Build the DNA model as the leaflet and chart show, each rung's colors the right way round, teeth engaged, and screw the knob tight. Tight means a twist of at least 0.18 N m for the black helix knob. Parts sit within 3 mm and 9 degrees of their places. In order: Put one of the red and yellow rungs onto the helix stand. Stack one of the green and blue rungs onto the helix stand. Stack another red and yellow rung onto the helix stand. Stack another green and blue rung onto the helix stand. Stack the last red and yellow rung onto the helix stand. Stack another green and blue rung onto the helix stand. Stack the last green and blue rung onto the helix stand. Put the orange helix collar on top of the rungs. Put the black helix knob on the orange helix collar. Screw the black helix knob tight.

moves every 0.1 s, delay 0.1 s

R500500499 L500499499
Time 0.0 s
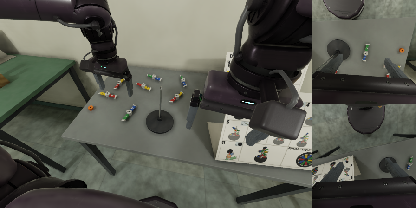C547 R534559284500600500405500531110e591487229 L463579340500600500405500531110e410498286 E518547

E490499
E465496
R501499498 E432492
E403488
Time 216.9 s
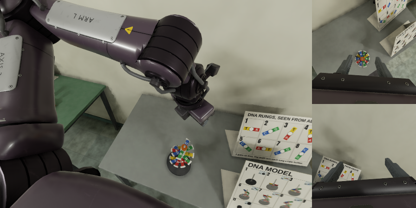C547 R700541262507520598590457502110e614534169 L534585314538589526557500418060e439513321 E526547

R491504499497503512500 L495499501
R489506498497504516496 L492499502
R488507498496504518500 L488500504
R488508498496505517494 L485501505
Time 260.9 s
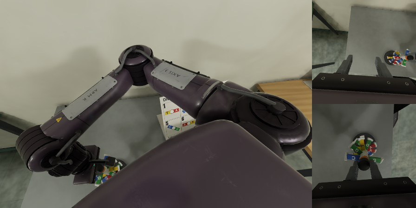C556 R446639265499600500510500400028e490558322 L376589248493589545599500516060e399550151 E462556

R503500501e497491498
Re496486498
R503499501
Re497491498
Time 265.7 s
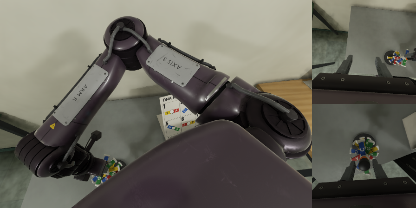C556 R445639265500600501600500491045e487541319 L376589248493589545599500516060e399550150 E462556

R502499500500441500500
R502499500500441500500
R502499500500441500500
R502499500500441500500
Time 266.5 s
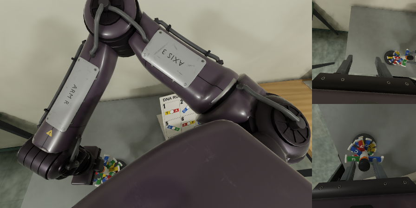C556 R445639265500600500494500600045e485527312 L376589248493589545599500515060e399550150 E462556

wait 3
R502499500
hold
hold
R502500500500500500494
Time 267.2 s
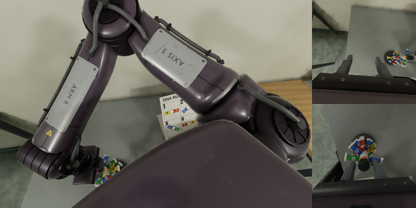C556 R445639265500600500490500599045e485526311 L376589248493589545599500515060e399550150 E462556

hold
hold
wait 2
R501499499500500500494
hold
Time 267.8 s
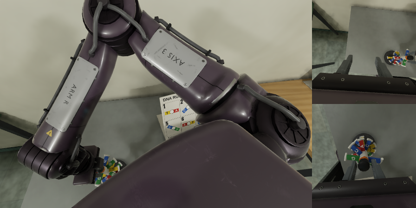C556 R445639265500600500490500599039e485526311 L376589248493589545599500515060e399550150 E462556

R502499500500500500494
hold
R502499500500500500494
hold
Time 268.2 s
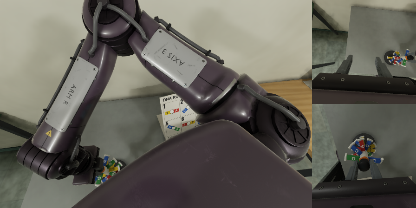C556 R445639265500600500490500599029e485526311 L376589248493589545599500516060e399550150 E462556

R502499500500500500494
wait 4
R502499500500503500500
R502499500500510500500
R502499500500514500500
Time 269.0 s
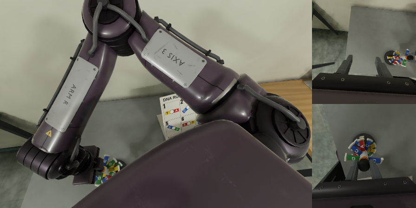C556 R445639265501600500492500600029e485526311 L376589248493589545599500515060e399550150 E462556

R502499500500515501500
R502499500500515501500
R501499500500515500500
R501499499500515500500
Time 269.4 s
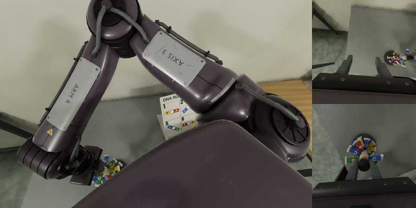C556 R445639265500600500514500599029e485529313 L376589248493589545599500515060e399550150 E462556

R501499499500516500500
R501499499500516500500
R501499499500515500500
R501499499500515500500
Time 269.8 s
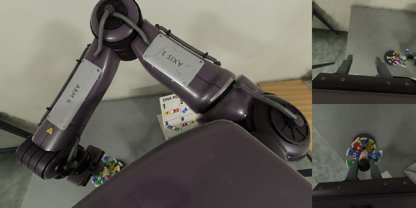C556 R445639265500600500537500593029e485531314 L376589248493589545599500515060e399550150 E462556

R501499499500515501500
R501499499500515501500
R502499500500515500500
R502499500500515500500
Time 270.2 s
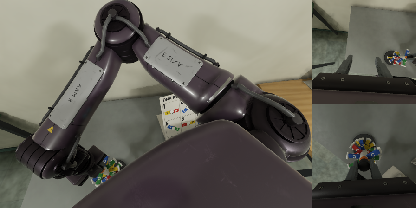C556 R445639265500600500557500582029e486533315 L376589248493589545599500515060e399550150 E462556

R502499500500515500500
R502499500500515500500
R502499499500515500500
R502499499500512500500
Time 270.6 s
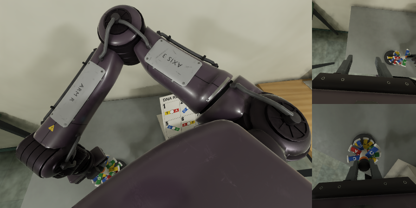C556 R445639265500600500574500567029e486536317 L376589248493589545599500516060e399550150 E462556

hold
hold
R501499499500503500500
R502499499500517500500
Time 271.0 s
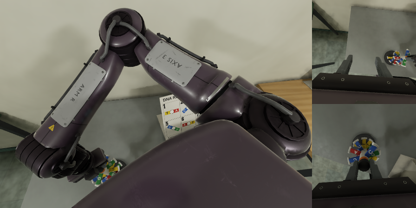C556 R445639265500600500581500559029e486537317 L376589248493589545599500515060e399550150 E462556

R502499500500532501500
R502499500500538501500
R502500500500540500500
R502500500500540500500
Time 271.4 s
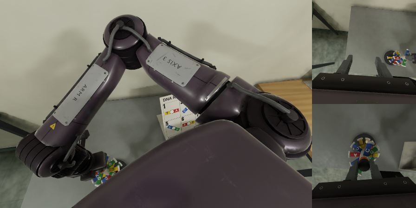C556 R446639265500600501597500523029e487541319 L376589248493589545599500515060e399550150 E462556

R502499500500540501500
R502499500500540501500
R502499500500540501500
R502499500500539501500
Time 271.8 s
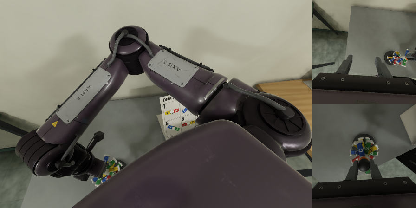C556 R446639265500600501593500463029e488547320 L376589248493589545599500515060e399550150 E462556

R502499500500539501500
R502499500500540500500
R502499500500540500500
R502499499500540500500
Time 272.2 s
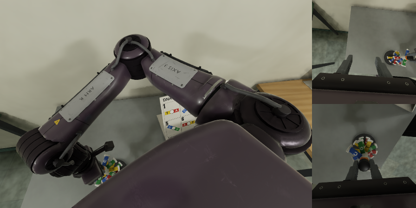C556 R446639265500600501555500417029e489552321 L376589248493589545599500515060e399550150 E462556

R501499499500540501500
R501499499500537501500
R501499500500522500500
R501499500500508500500
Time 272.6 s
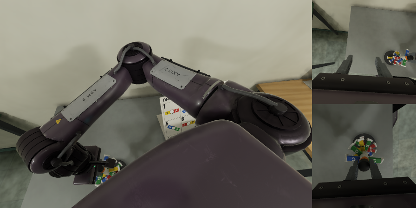C556 R446639265500600501499501400029e489557321 L376589248493589545599500515060e399550150 E462556

hold
hold
R501499500500500500516
hold
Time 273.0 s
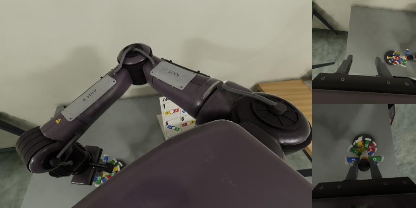C556 R446639265500600501492501400029e489557321 L376589248493589545599500516060e399550150 E462556

hold
hold
hold
hold
R502500500500487500500
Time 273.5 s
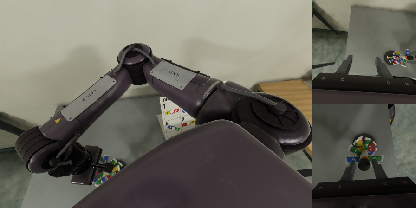C556 R446639265500600501492501400045e489557321 L376589248493589545599500515060e399550150 E462556

R502500500500463500500
R502499499500446500500
R501499499500441500500
R501500500500441500500
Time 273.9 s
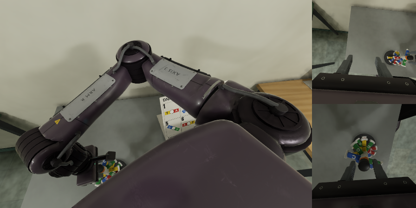C556 R446639265500600501539500408045e489554321 L376589248493589545599500515060e399550150 E462556

R501500499500441500500
R502499499500441500500
R502499500500441500500
R501499500500441500500
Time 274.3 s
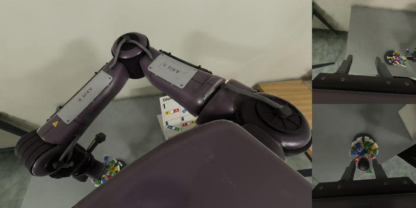C556 R446639265500600501596500473045e488549320 L376589248493589545599500516060e399550150 E462556

R501499500500441500500
R501499500500441500500
R501499500500441500500
R502500500500440500500
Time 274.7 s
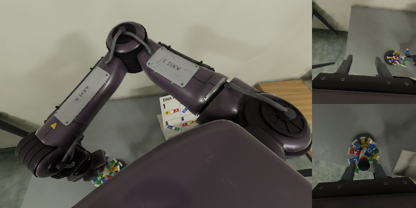C556 R446639265500600501581500558045e487543319 L376589248493589545599500516060e399550150 E462556

R502499500500441500500
R501499500500455500500
R501499500500478500500
hold
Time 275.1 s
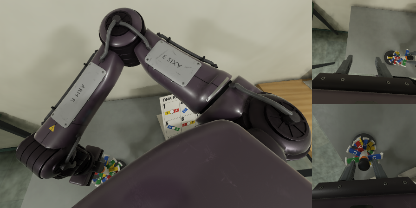C556 R446639265500600501513499599045e486536317 L376589248493589545599500516060e399550150 E462556

hold
R502500500
hold
hold
hold
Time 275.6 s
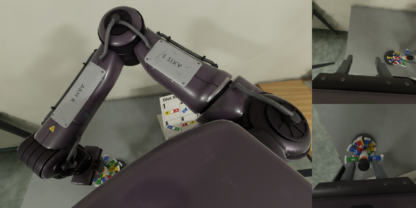C556 R446640265500600500508500600045e486536317 L376589248493589545599500515060e399550150 E462556

R502499500500500500494
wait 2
R501499500500500500494
R501499500500500500494
R501499499500500500494
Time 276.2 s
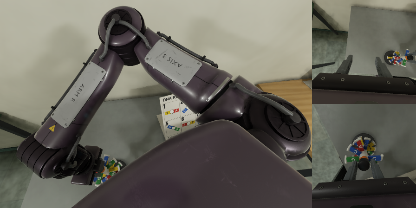C556 R446639265500600500508500600035e486536317 L376589248493589545599500516060e399550150 E462556

R502500499500500500494
R502500500500500500494
hold
R502500500500500500494
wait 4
R502500500500509500500
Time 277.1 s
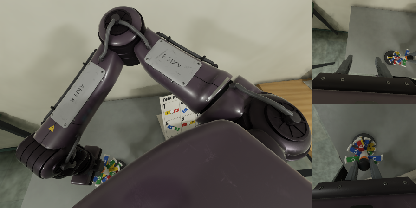C556 R446639265500600500508500600029e486536317 L376589248493589545599500516060e399550150 E462556

R502499500500525500500
R501499500500536500500
R501499500500539501500
R501499500500539501500
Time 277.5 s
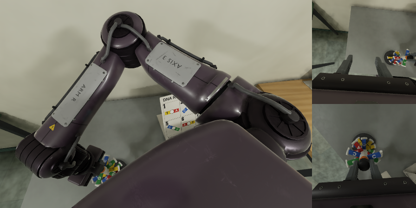C556 R446639265500600500539500592029e487539318 L376589248493589545599500516060e399550150 E462556

R502499500500539500500
R502499500500539500500
R502499500500540500500
R502499500500540501500
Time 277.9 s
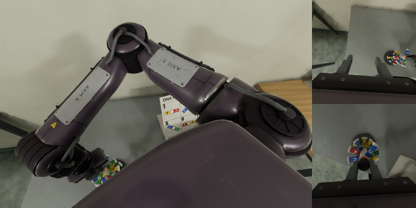C556 R446639265500600500584500555029e487545320 L376589248493589545599500515060e399550150 E462556

R502499500500539501500
R501499500500539500500
R501499500500539500500
R501499500500539501500
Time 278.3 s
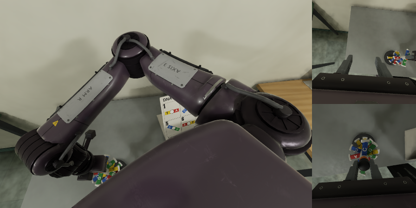C556 R446639265500600501600500498029e488550321 L376589248493589545599500515060e399550150 E462556

R501499500500540501500
R502499500500540500500
R502499500500539500500
R502499500500539500500
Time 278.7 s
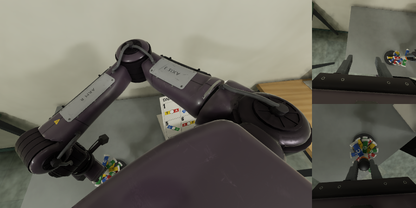C556 R446639265500600500581500441029e489555321 L376589248493589545599500516060e399550150 E462556

R501499500500539500500
R501499500500539501500
R501499500500539501500
R501499500500539500500
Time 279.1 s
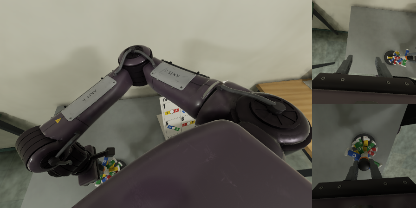C556 R446639265500600500535500406029e489558322 L376589248493589545599500515060e399550150 E462556

R502499500500531500500
R501499500500515500500
hold
hold
